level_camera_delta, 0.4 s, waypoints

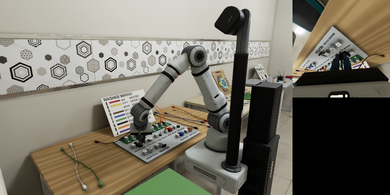R -40 473 930, 0 87 49, -100 0 -1, 12. Base. Camera 1415, -1 25 97, 100 3 0

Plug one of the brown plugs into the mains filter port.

R511536519521506499488 B500500500
